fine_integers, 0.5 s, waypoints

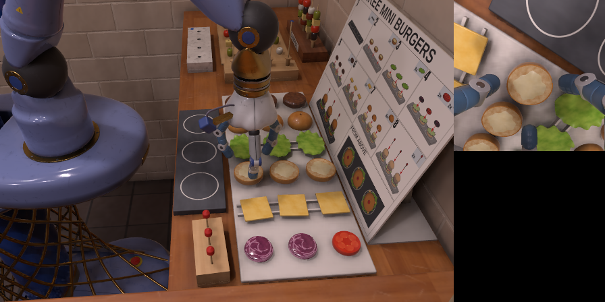R 474 -72 960, 0 0 -100, -20 98 0, 65, tips 0 -41 147, 35 20 147, -35 20 147. Base. Camera 494 -612 1435, -9 76 -65, 99 10 -2
47362,-7226,96049,3195,-31252,-3,6546,0,-4094,14681,3524,2020,14684,-3522,2026,14684,0,0,0

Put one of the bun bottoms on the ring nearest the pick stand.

47292,-7215,92690,3194,-31265,13,6565,0,-4091,14686,3511,2054,14707,-3512,2059,14707,36,6,0
